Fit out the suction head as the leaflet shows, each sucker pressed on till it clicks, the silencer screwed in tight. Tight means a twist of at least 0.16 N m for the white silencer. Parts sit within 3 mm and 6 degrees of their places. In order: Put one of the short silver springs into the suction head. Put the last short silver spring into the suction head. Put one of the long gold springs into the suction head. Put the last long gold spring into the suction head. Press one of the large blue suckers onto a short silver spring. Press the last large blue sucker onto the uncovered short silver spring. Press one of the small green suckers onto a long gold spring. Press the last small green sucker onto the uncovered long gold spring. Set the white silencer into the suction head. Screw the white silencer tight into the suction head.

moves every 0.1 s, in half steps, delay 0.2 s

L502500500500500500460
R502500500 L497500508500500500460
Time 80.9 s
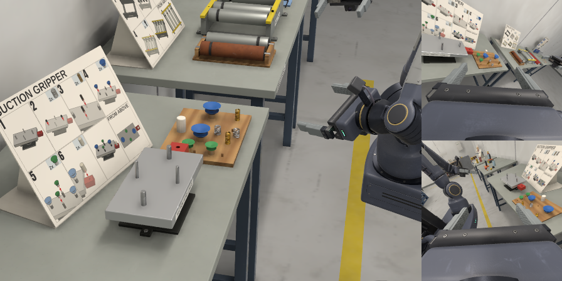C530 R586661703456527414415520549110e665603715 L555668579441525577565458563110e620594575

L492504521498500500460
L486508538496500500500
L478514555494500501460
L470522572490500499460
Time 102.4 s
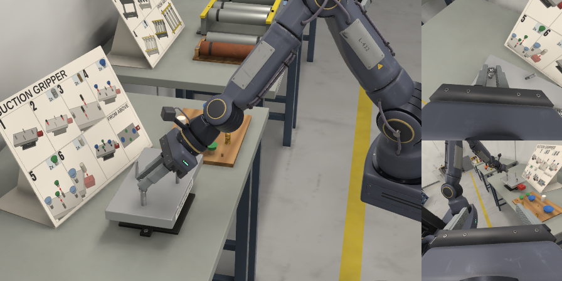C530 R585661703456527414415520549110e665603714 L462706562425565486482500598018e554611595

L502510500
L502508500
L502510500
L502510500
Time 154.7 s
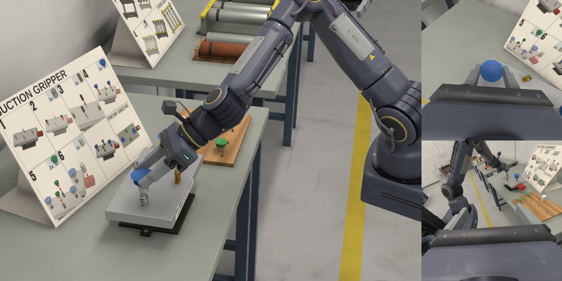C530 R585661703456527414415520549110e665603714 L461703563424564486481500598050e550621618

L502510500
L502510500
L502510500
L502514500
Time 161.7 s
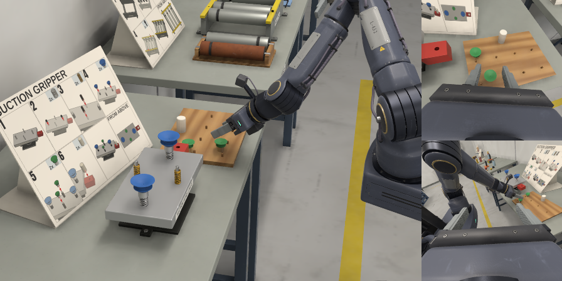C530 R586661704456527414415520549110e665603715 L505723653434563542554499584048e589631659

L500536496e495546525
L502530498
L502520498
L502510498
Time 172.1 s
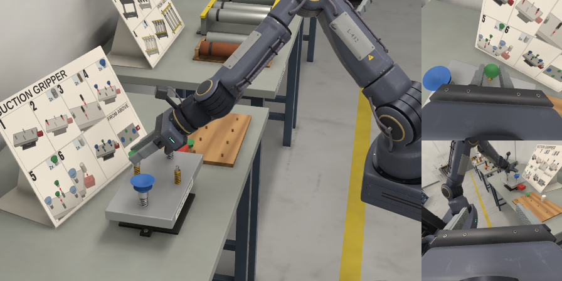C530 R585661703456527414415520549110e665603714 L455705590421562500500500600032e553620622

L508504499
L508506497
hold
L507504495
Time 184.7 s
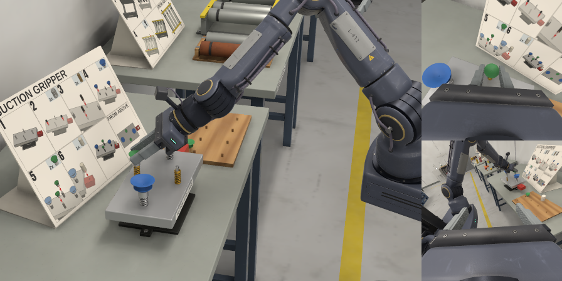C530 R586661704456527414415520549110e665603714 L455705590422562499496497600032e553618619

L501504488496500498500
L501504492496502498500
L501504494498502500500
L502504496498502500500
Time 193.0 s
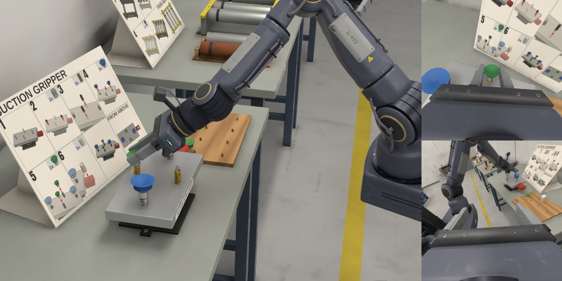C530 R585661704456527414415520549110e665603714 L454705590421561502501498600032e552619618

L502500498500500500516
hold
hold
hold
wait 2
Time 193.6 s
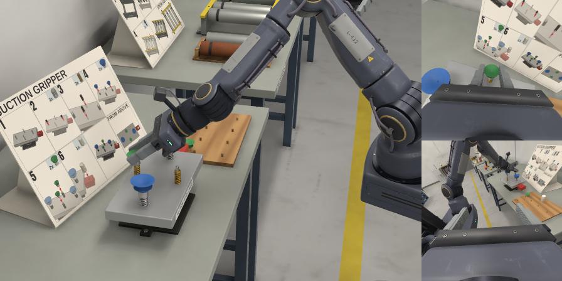C530 R585661703456527414415520549110e665603714 L454705590421561502501498600043e552619618

L502498500500500498500
L506498499498498496500
L510498497495496495500
hold
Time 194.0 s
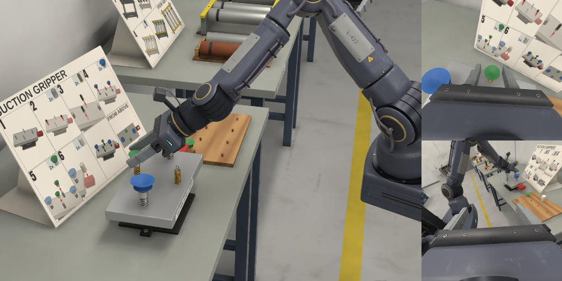C530 R585661703456527414415520549110e665603714 L454705589422562502501498600048e553618617

hold
hold
L502498500500500500471
hold
hold
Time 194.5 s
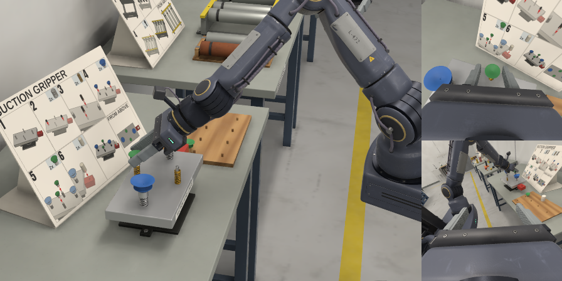C530 R585661703456527414415520549110e665603714 L455705589423564500500500600048e553617617

hold
hold
hold
hold
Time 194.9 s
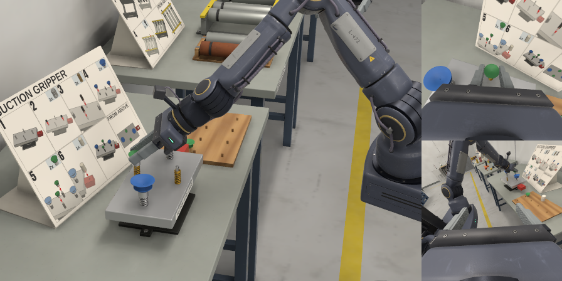C530 R585661704456527414415520549110e665603714 L455705590423564500500500600032e553617617

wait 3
L502500498
hold
L502504500
L502508500
L502512500
L502516498
L502522498
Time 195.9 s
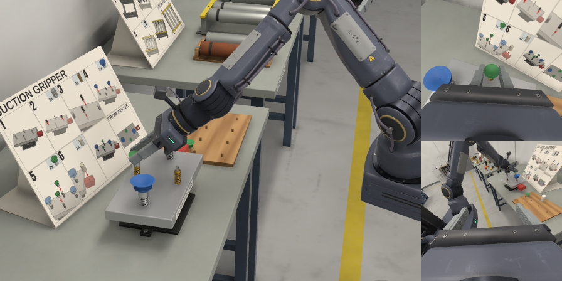C530 R586661704456527414415520549110e665603714 L455705590422563499500500600032e553618618

L502526498
L500500498500500500500
L502502498500500496500
hold
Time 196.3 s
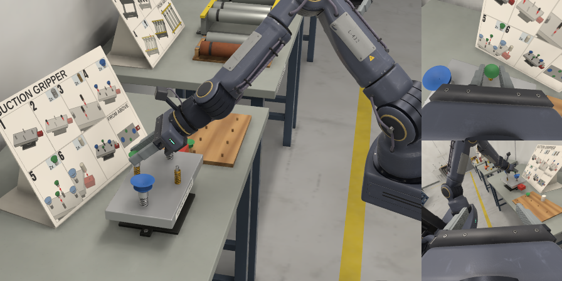C530 R586661704456527414415520549110e665603715 L455705590422562499500501600032e553618619

hold
hold
hold
L502498498502500498500
L502494498
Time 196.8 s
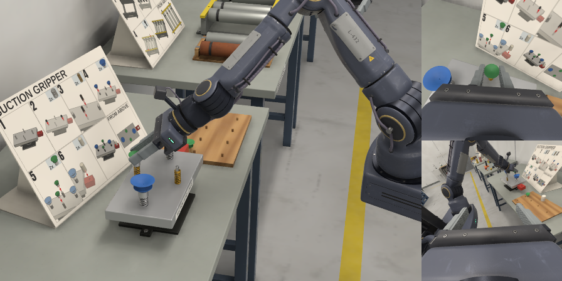C530 R586661704456527414415520549110e665603714 L455705590422563499500501600032e553618618

hold
hold
L502498500500500500500
hold
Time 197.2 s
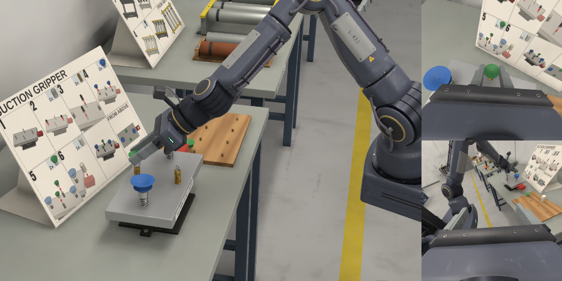C530 R585661703456527414415520549110e665603714 L455705590423564499500501600032e554617617

hold
hold
L502498498500500500512
hold
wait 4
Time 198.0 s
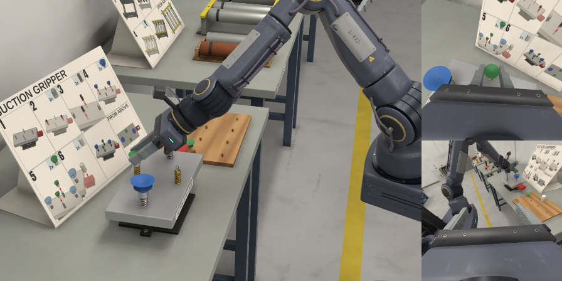C530 R585661703456527414415520549110e665603714 L455705590423564499500501600044e553617617

L502498502
L502486500
L504470500502500500500
L514462514502502500500
L529462537500506500500
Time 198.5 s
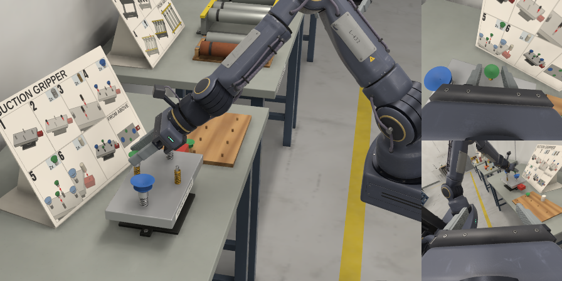C530 R585661704456527414415520549110e665603714 L455703590423564499500501600044e555614614

L543468559500510500500
L553474572500514500504
L558482584500518500500
L558492586500520498500
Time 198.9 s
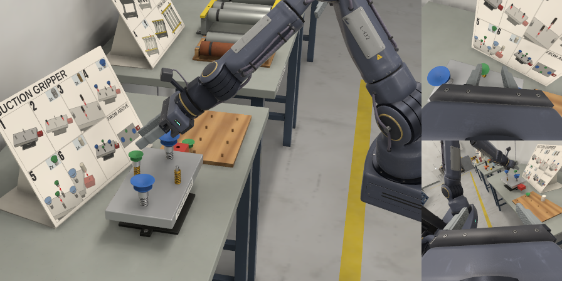C530 R585661703456527414415520549110e665603714 L462696599423564504505500600044e566606613

L557500588502520498500
L555506588502518500500
L553516592500520500500e538510562
L547524589500520498500e530518563
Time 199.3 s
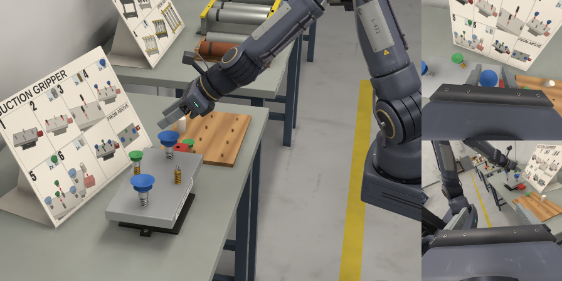C530 R585661703456527414415520549110e665603714 L474695618425565515520500598048e576603619

L542538586500518498500e520528566
L536548580502518500500e508538571
L523562574502520500500e493554575
L512572565500518498500
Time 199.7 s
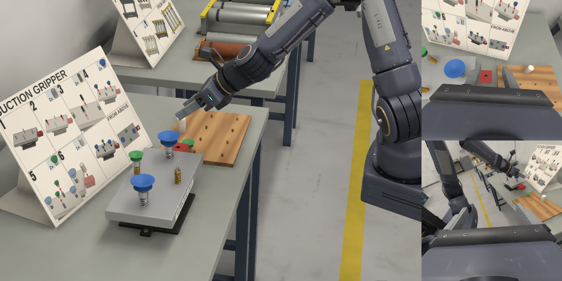C530 R586661704456527414415520549110e665603714 L484701638428565525533500594048e581609634

L499574546500514498500
L491564525502508500500
L491550513502504500500
L495532505
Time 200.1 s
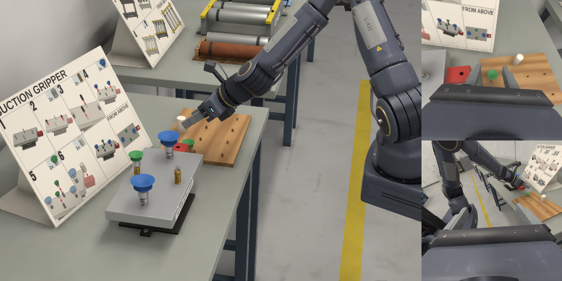C530 R586661704456527414415520549110e665603714 L485717650432566534544499590048e576623647

L498516500
hold
hold
hold
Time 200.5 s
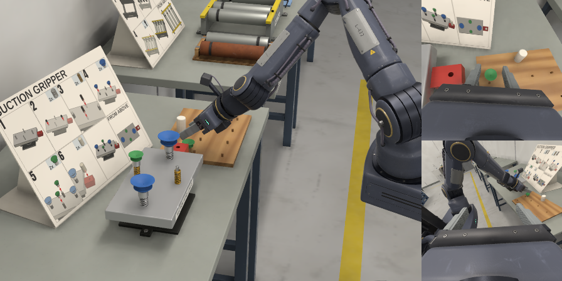C530 R586661704456527414415520549110e665603714 L484723652433566535545499589048e574627650

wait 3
L500498498
hold
hold
L500510498
L500520498498500502500
L500530498
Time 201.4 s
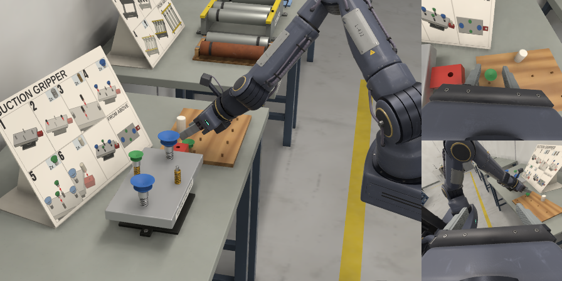C530 R586661704456527414415520549110e665603714 L484724652433566535545499589048e573628650

L500534498
L500530498500502500500
L500520498
L502510498
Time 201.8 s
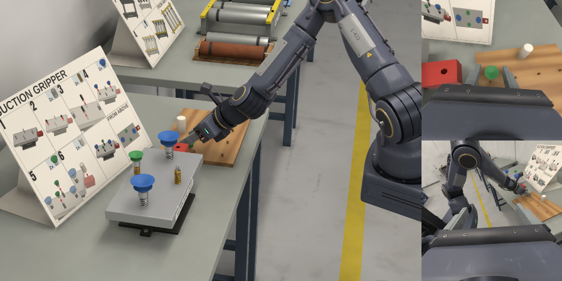C530 R586661704456527414415520549110e665603714 L483731652433565534545500589048e571635654

hold
hold
L500498498500500500471
hold
hold
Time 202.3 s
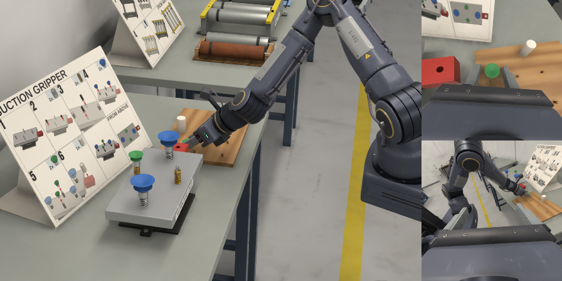C530 R586661704456527414415520549110e665603714 L484732652433565534546500589048e571636655

hold
hold
hold
hold
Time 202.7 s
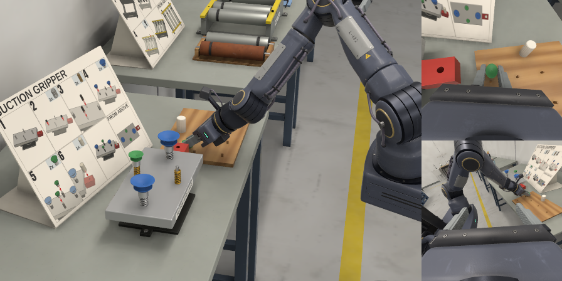C530 R586661704456527414415520549110e665603714 L483732652433565534546500589024e571636654

hold
L502484498500500500494
L502468498e513474490
L502446498500498500500e518456478
L499428492500496500500e522436463
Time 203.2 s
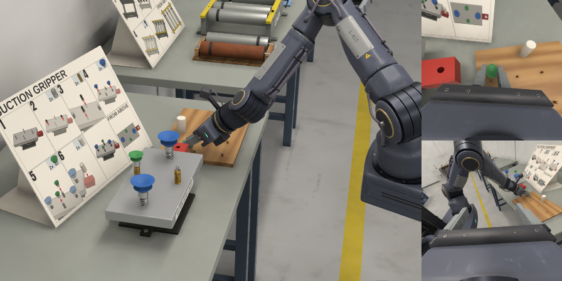C530 R585661704456527414415520549110e665603714 L484730652433565534546500589023e572633653

L499412478500490500500
L497406460500482500500
L495414440500480500500
L493424422500478500500
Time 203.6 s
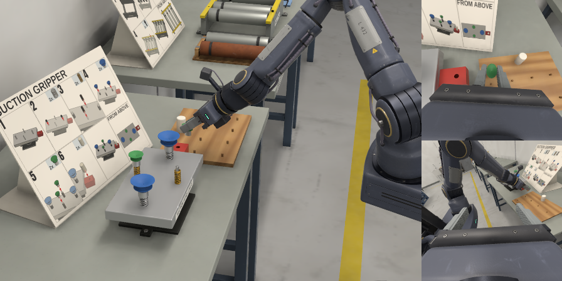C530 R586661704456527414415520549110e665603714 L483714649431565530541500591022e578617642

L493440410500478500500
L494452402500478500500
L494464396500478500500
L493474392500478500500
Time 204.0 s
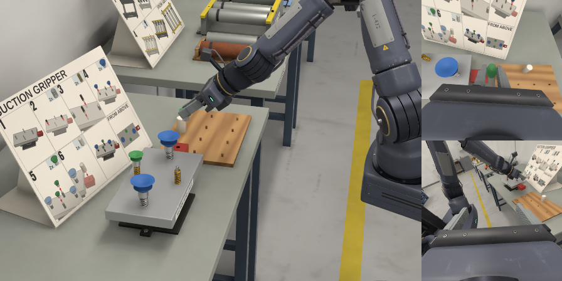C530 R586661704456527414415520549110e665603714 L482698632427565519525500597022e581604625

L493482390500478500500
L493490390500478500500
L495500388500478500500
L495508394500480500500
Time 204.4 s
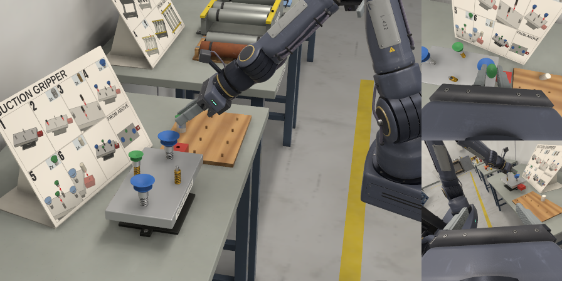C530 R586661704456527414415520549110e665603714 L480694608425566507509500600022e579600614

L495518410500486500500
L496526432500492500500
L500530462
L501526488
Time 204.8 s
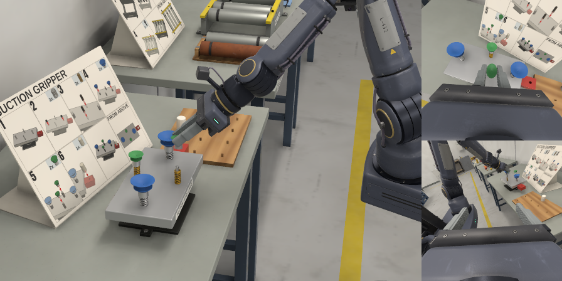C530 R585661703456527414415520549110e665603714 L479696587425566497497500600022e572603612

L502516498
hold
hold
L502498500500500502490
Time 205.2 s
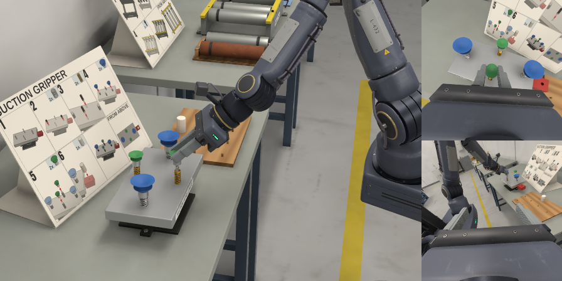C530 R585661704456527414415520549110e665603714 L479701584425566497496500600026e568606616

L502498500500500502490
L502500500500500500490
hold
hold
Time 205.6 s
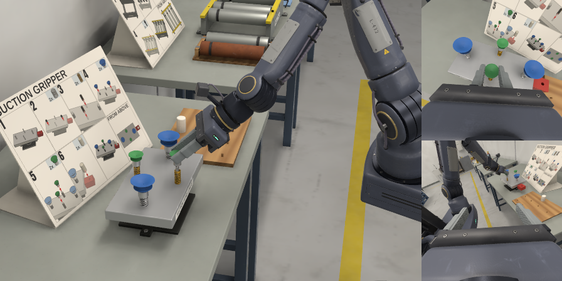C530 R585661704456527414415520549110e665603714 L479701584424565497496500600030e568607617

L500502500
L500506502
L502508500
L502510498
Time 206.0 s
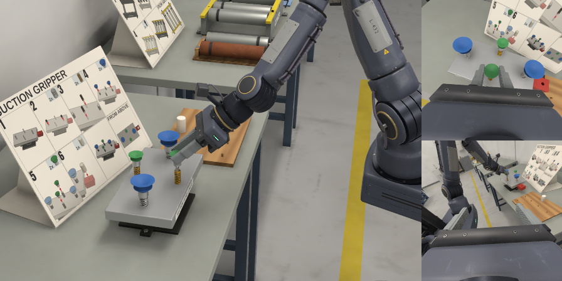C530 R585661703456527414415520549110e665603714 L479702584424565497496500600031e567607617

L502510498
L502510498
L502510498
L502510500
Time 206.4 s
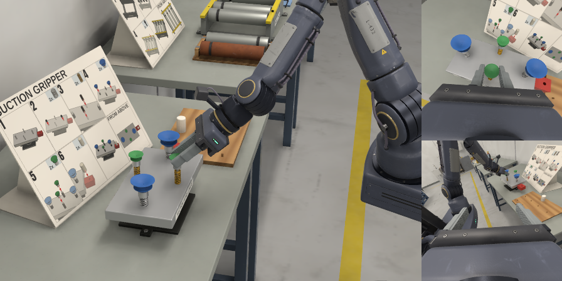C530 R585661703456527414415520549110e665603714 L479704584424565497496500600032e565609619

L502512500
L502516500
L502522500
L502524500
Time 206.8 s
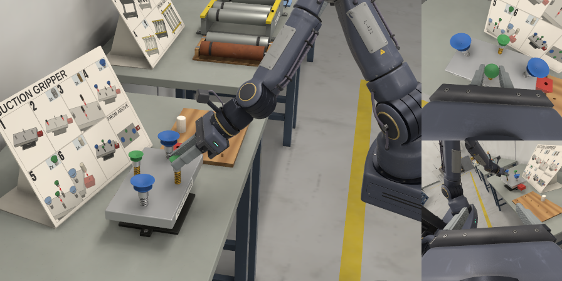C530 R586661704456527414415520549110e665603715 L479705584424564497495500600032e564611621

L500500498500500498500
L502500498
hold
hold
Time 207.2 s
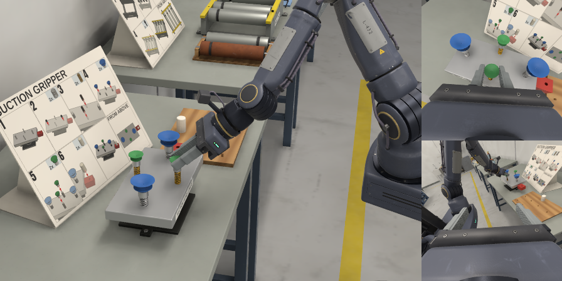C530 R585661704456527414415520549110e665604715 L479705584423564496495500600032e564611621

hold
hold
L502498500500500496500
L502494500
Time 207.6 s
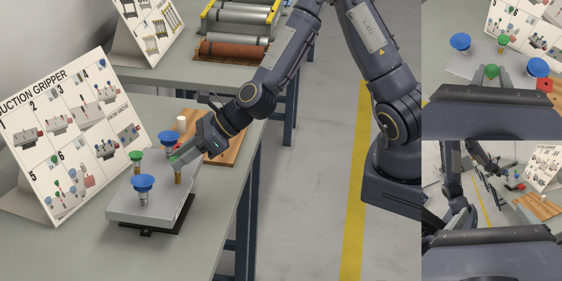C530 R585661704456527414415520549110e665603714 L479705584424564496495500600032e564611621

hold
hold
L502498500
hold
hold
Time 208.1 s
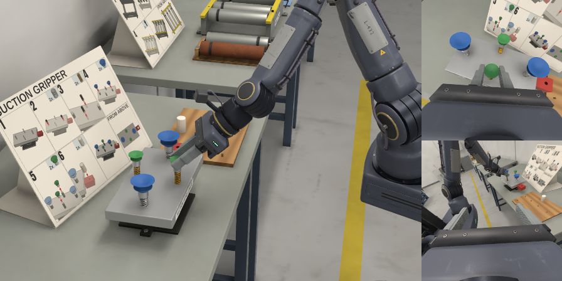C530 R585661703456527414415520549110e665603714 L479705584425566496495500600032e565610619

hold
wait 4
L502498500500500500512
hold
hold
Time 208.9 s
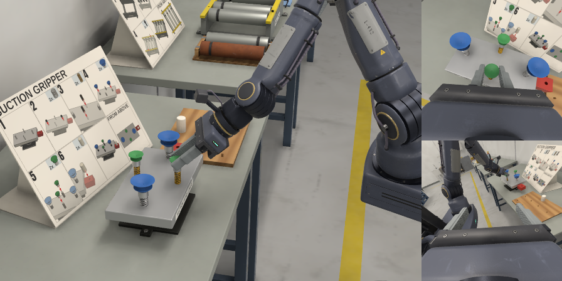C530 R585661703456527414415520549110e665603714 L479705584425566496495500600032e565610619

hold
hold
L502488498
L502470498
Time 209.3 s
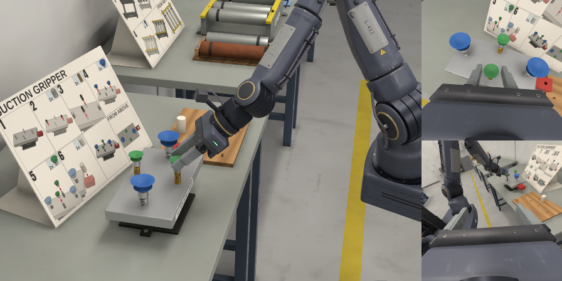C530 R585661704456527414415520549110e665603714 L479705584425566496495500600044e565609619

L502454514500502498500
L502448534499506494500
L503460546499508492500
L501480544497510492500
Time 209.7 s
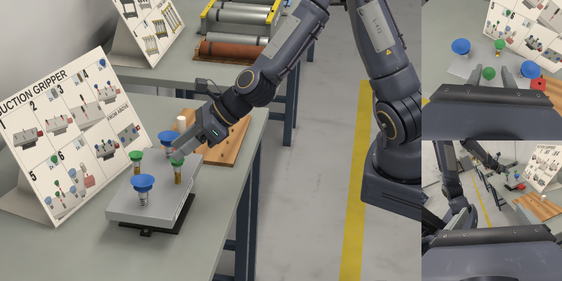C530 R586661704456527414415520549110e665603714 L479697588426568498498501600044e573601609

L499492542497510492500
L499494542497508492500
L501490540497508494500
L505498560497512488496
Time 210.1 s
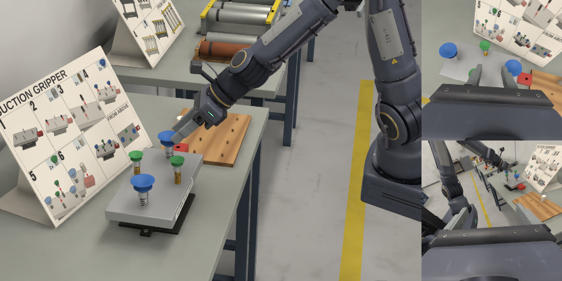C530 R585661703456527414415520549110e665603714 L478694597430572501504503600044e576598588

L504508588496518482500
L505518606496520480500
L505524612495522478500
L505526610495522478500
